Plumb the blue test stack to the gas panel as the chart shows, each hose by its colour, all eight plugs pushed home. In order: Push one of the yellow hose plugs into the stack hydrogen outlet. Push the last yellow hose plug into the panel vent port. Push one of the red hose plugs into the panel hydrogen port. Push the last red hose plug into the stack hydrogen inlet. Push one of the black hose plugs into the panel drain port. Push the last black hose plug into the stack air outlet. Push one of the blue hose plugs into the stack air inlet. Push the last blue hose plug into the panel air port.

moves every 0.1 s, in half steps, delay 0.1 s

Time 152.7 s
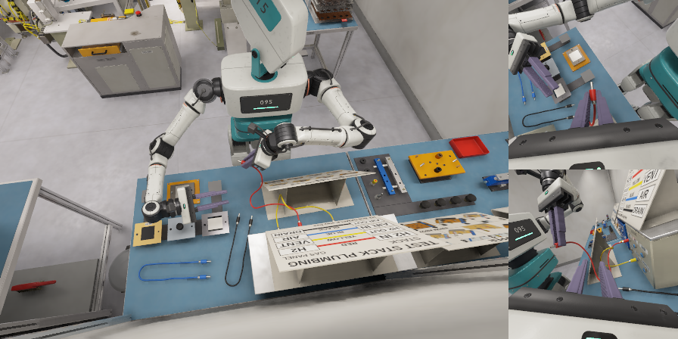C563 R468708330594520526513551415028e396709384 L486698357450586511524502597014e586665369

L505480460496464507500
L506480461496466507500
L506480461499466507500
L506480461499464507500
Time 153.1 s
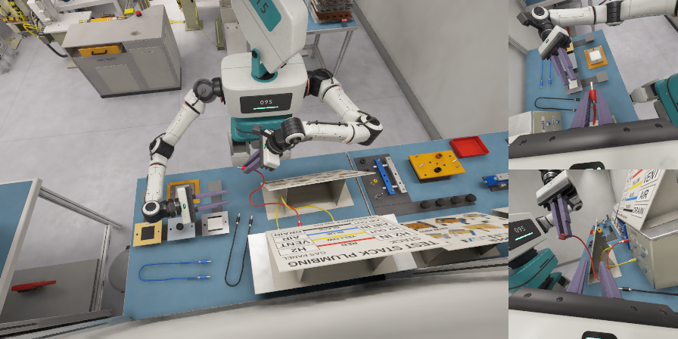C563 R468708330594520526513551415028e396709384 L487693348444583495497504600014e591662371

L507482459496464507500
L509482461496464507500
L509482461498464506500e511478509
L509480461498464506500
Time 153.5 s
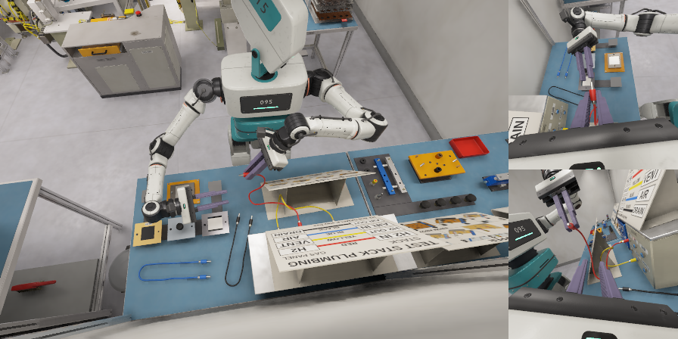C563 R468708330594520526513551415028e396709384 L489689340443579478470504595014e595660373

L507480459496464507500
L509482461496464507500
L510480459496464507500
L512480460498464506500
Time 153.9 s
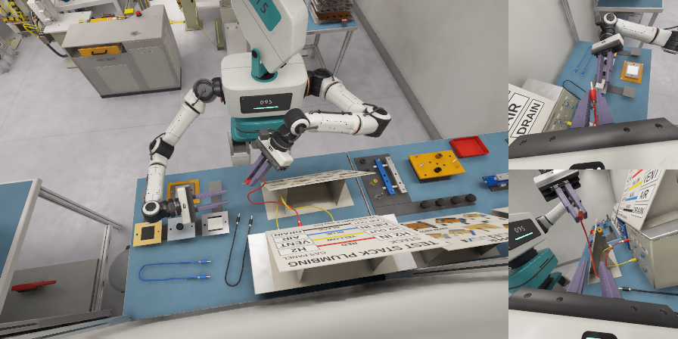C563 R468708330594520526513551415028e396709384 L492685331447576461445504583014e596655375

L513482462498464506500
L522484461498464506500e499478507
L533486460498464506500
L546490460496464505500
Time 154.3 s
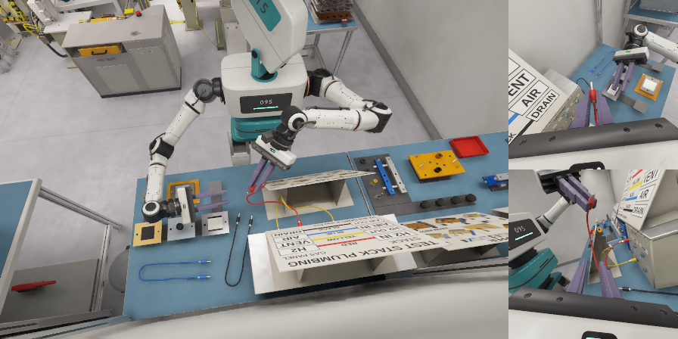C563 R468708330594520526513551415028e396709384 L496681323456573447424502565014e595651375

L555494462496464502500
L559496463496464499500
L560496461497464500500
L562496463497464500500
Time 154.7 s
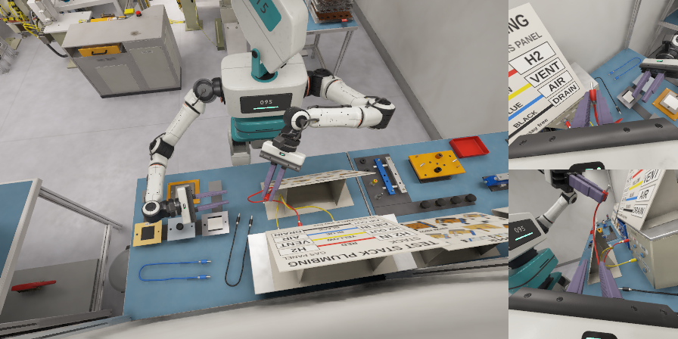C563 R468708330594520526513551415028e396709384 L508680315471570435409502542014e596648377

L560496464497462500500e502484507
L559496466496462502500
L556496466494464501500
L548496473497472500500
